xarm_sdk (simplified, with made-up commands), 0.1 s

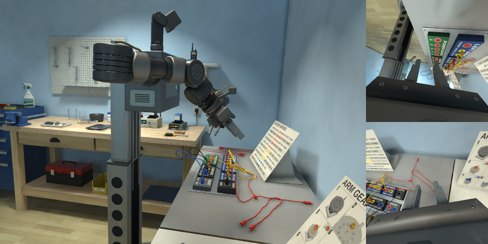R 469 -360 330, 65 29 -70, 42 -91 1, 32. L 304 449 157, -20 -74 -65, 96 -26 -1, 32. Base. Camera 469 -1258 513, -21 96 -16, 98 22 3
right.set_servo_cartesian([469.4, -360.1, 330.5, 179.3, -45.2, 25.5])
right.set_gripper_position(251)
left.set_servo_cartesian([304.1, 448.9, 157.4, -179.4, 49.7, 75.2])
left.set_gripper_position(251)
base.move(0.0, 0.0, 0.0)

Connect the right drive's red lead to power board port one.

right.set_servo_cartesian([468.5, -362.0, 330.2, 179.4, -45.3, 25.4])
left.set_servo_cartesian([305.2, 447.2, 158.2, -179.4, 49.6, 75.2])
base.move(0.0, 0.0, 1.2)
